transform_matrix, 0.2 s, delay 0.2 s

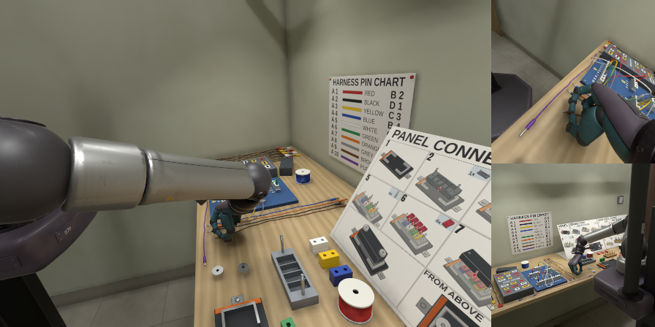R 466 26 7, -22 -5 -97, -22 98 0, 0, tips 17 36 107, 24 51 107, 6 45 62, -10 43 56, -22 42 51. Base. Camera 482 -495 405, 13 93 -35, 98 -18 -12
matrix: -0.950 -0.219 -0.222 0.466 -0.214 0.976 -0.049 0.026 0.227 0.001 -0.974 0.007; gripper: 0.000; thumb: 0.017 0.036 0.107; index: 0.024 0.051 0.107; middle: 0.006 0.045 0.062; ring: -0.010 0.043 0.056; little: -0.022 0.042 0.051
base: 0.000 0.000 0.000

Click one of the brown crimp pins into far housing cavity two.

matrix: -0.951 -0.214 -0.221 0.465 -0.209 0.977 -0.048 0.022 0.226 0.001 -0.974 -0.007; thumb: 0.022 0.047 0.100; index: 0.021 0.042 0.101; ring: -0.011 0.043 0.056
